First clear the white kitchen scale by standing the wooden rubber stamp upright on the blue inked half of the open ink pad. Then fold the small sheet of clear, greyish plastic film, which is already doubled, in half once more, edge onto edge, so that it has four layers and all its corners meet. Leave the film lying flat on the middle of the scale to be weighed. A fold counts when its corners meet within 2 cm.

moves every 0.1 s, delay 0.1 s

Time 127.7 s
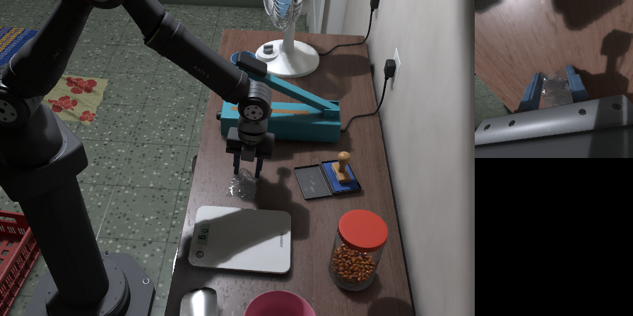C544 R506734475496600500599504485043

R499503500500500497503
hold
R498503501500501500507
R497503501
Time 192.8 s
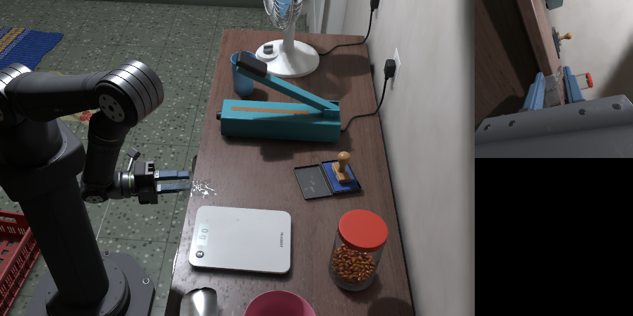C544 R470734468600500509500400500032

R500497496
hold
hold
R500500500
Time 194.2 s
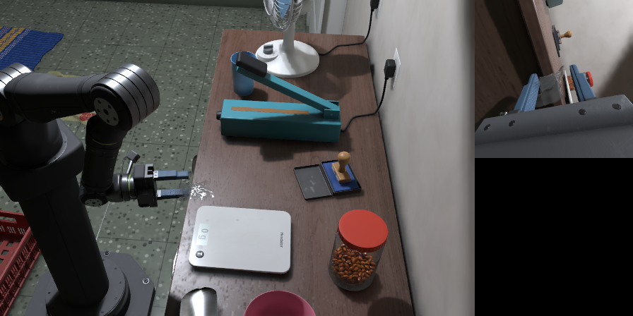C544 R470735467600500509500400500053

R500503500
R500503500
R500503500
R500503500
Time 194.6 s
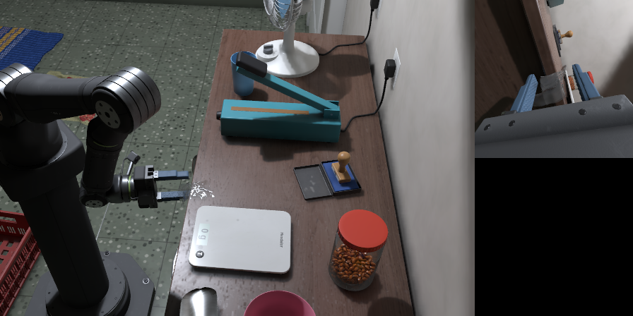C544 R470736467600500509500400500061

hold
hold
hold
R500502500500500500512
R500504499500501500522
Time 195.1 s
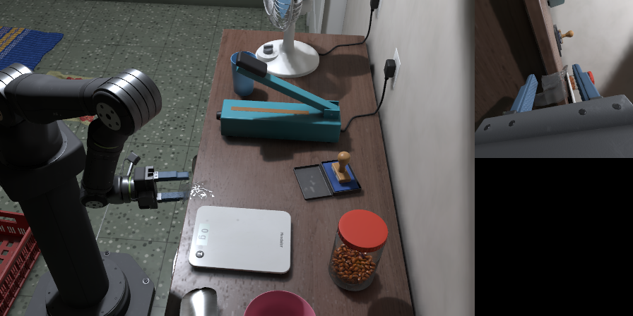C544 R470737467600500509500400500061

R500506499
R500505500
R500503500
hold
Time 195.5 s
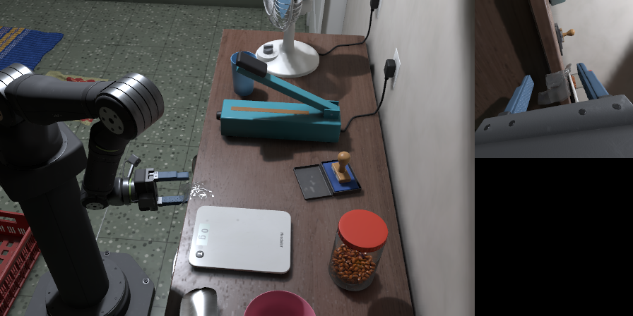C544 R470739466600500508500400500084

R499501495500502501500
R499501490500505502500
R499502487500506505500
R500503487500506508500
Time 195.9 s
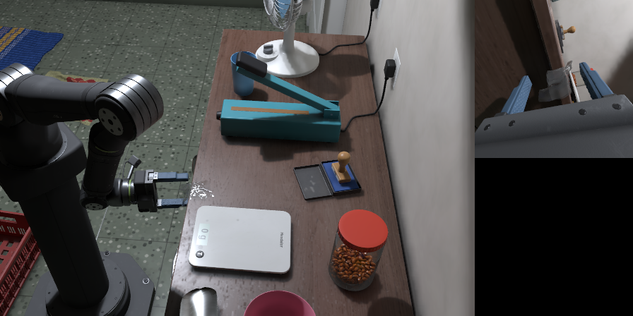C544 R470739464600501505501400500083

R500505491500504511500
R500506496500502512500
R500506499500501510500
R501505500500500506500
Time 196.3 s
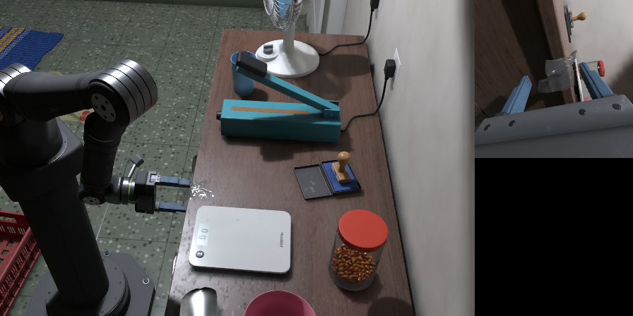C544 R469741461599515499515401500083

R501506500
R500507500
R500507500
R500506500
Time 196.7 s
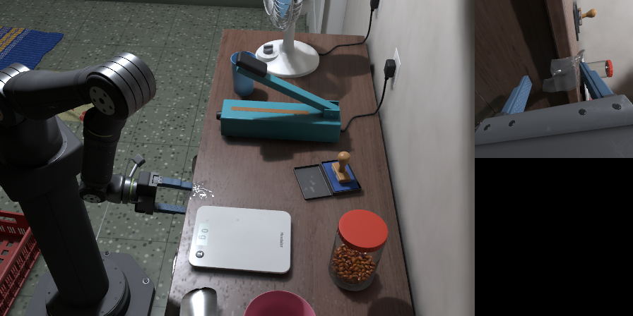C544 R470744461598520499520402500083

R500504500
hold
hold
hold
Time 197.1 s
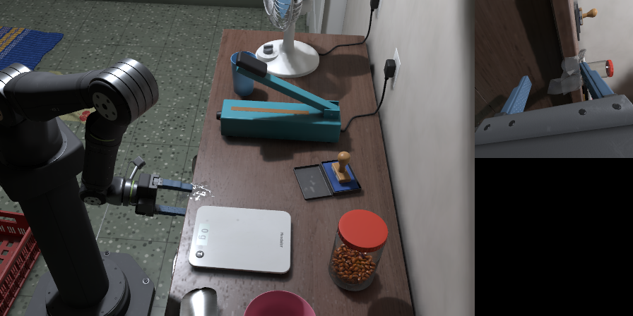C544 R470745461598519499519402500084

R501503500500500503506
R502504500500500505510
R503505500500500507500
R504505500500500508514
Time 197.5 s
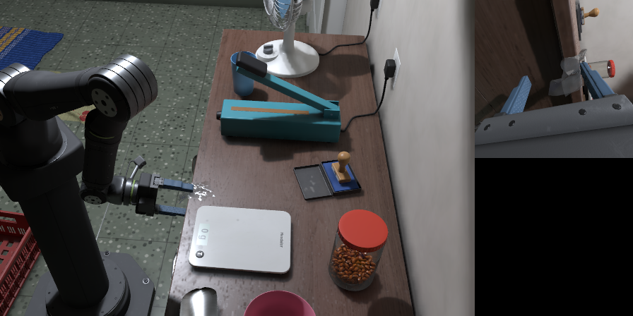C544 R470745461598521499521402500085

R505506501500500509500
R505503501500500508504
R504502501501500508500
R504501500500500509506
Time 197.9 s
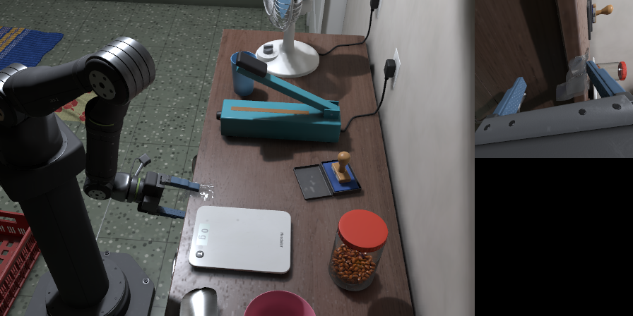C544 R472747461595532499532405500103

R505501501500500509500
R505501501500500509500
R505501500500500509500
R505501500500500509500
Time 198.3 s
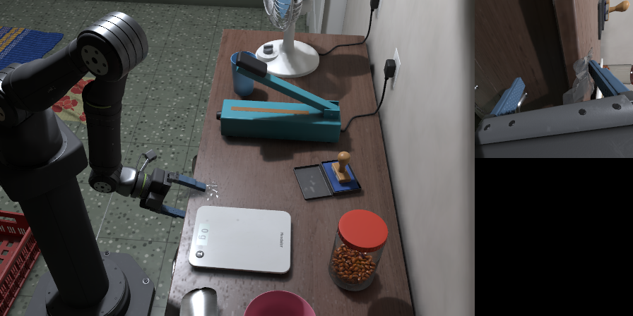C544 R474747461590543499543410500110

R506501501500500509500
R506501501501500510500
R506500501500500510500
R505500501500500509500
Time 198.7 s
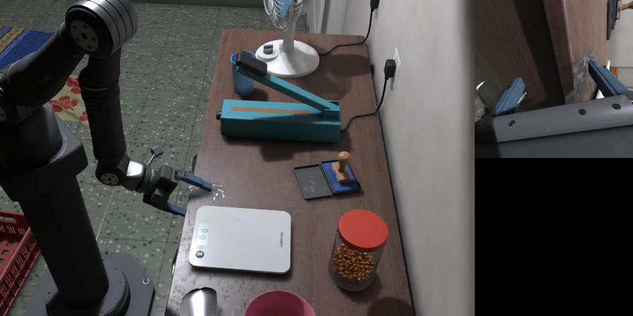C544 R476746462585553500553415499110

R505501501500500508500
R505501500500500508500
R504501500500500507500
R503501500500500506500
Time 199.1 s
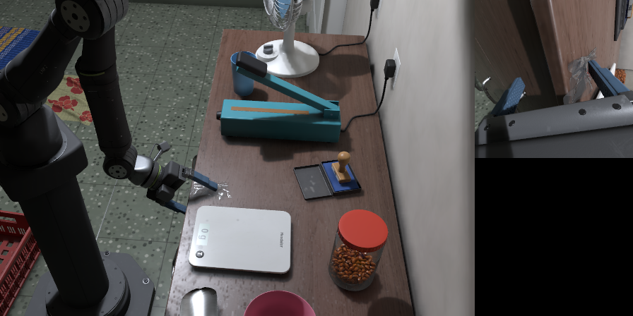C544 R478745462579561499561421500110

R502501500500500505500
hold
hold
hold
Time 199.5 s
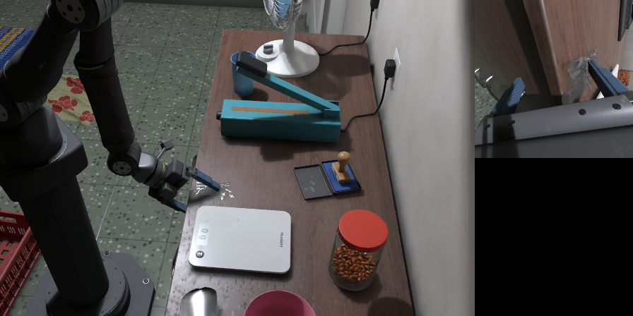C544 R479745462577564499564423500110

R498496501
R496489501
R493479501
R490473501501500500493
R491468502505497501500
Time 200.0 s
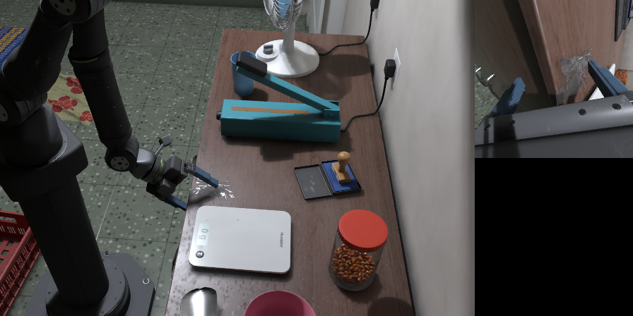C544 R477741462576565499565424500109

R493465503509494503483
R497464503511492504500
R499465503511491505489
R501471503511492509500
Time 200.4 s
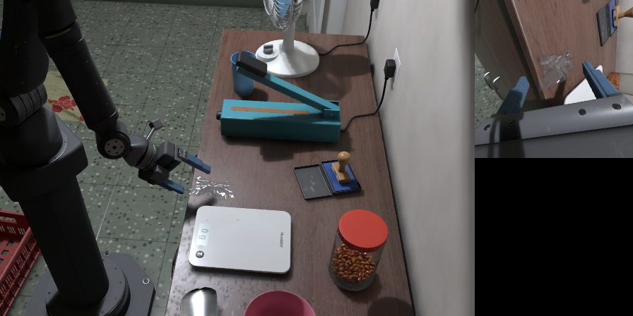C544 R474727463574566511567426496092

R503481502508494514500
R505492502506496517500
R506496501505498518500
R507499501504498519500
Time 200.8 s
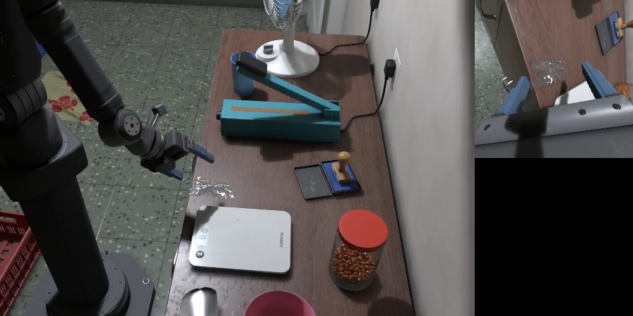C544 R476718464560576525579439495090

R507500501504498520497
R506502500504498520500
R505503500503498519500
R506504499499499518500
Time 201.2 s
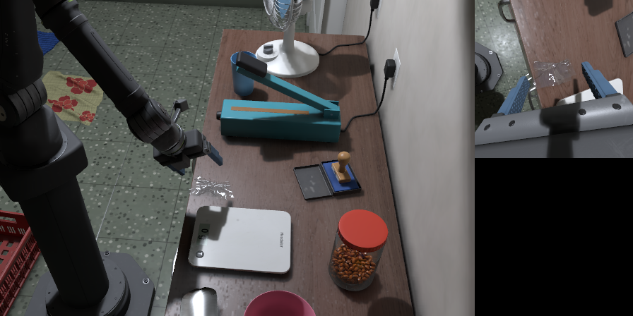C544 R479718464537588531593463494090

R508505498493500515492
R509507496487500513500
R508508495485500511500
R508508495485500511500
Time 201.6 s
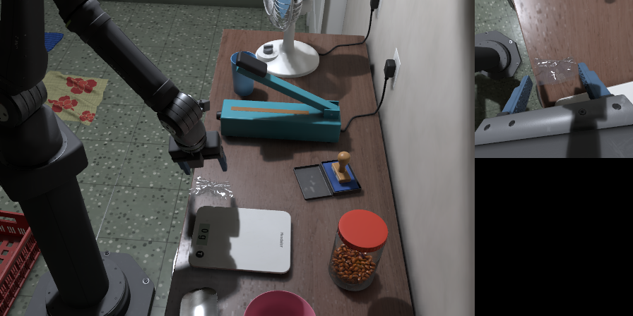C544 R482720463516596524599484497079

R507507496486500510500
R506506497489500508500
R504504497492500505500
R502502498495500502500
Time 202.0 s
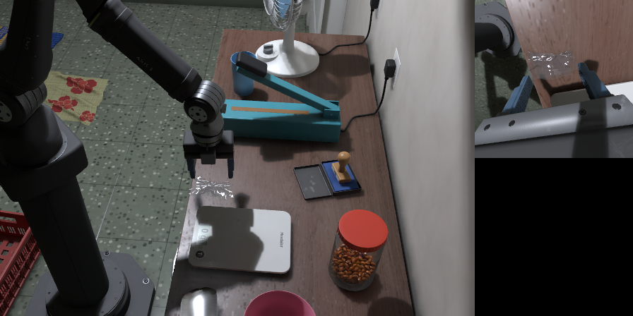C544 R485723462502600504600498499079

hold
hold
R500500500500501500500
R500501500500503500500
